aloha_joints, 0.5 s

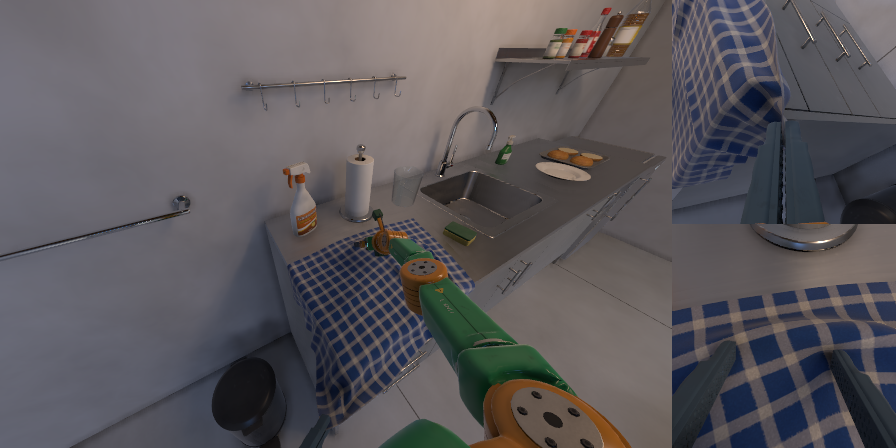R joints 66 33 -93 11 -69 21 -11, 564 -429 926, 68 -24 -69, -34 -94 0, 78. L joints 49 27 -124 129 -27 -60 -166, 217 -69 909, 41 -71 -58, -63 24 -74, 2. Torso joints 877. Head -30 38. Camera 121 -39 1460, 68 -40 -61, -50 -87 0
[0.857, 0.473, -2.171, 2.246, -0.466, -1.044, -2.891, 0.02, 1.151, 0.576, -1.625, 0.200, -1.204, 0.368, -0.183, 0.98, 0.877, -0.524, 0.664]

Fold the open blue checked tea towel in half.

[0.866, 0.467, -2.165, 2.237, -0.451, -1.036, -2.891, 0.04, 1.146, 0.575, -1.625, 0.201, -1.202, 0.373, -0.183, 0.98, 0.876, -0.523, 0.663]
